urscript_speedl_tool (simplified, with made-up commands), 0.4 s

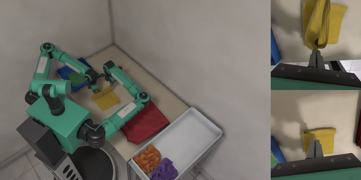R -195 1403 1152, 1 100 -1, 64 -1 -77, 2. L -326 1413 1079, 0 100 -1, 46 -1 -89, 2. Base. Camera 1543, 0 79 61, 100 0 0

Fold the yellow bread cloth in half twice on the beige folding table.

right: speedl(in_tool([-0.005, 0.060, 0.061, 0.00, 0.00, -0.03]), a=5)
right: rq_move(254)
left: speedl(in_tool([0.015, 0.057, 0.055, 0.01, 0.01, 0.19]), a=5)
left: rq_move(255)
set_base([0.000, 0.000, 0.000])
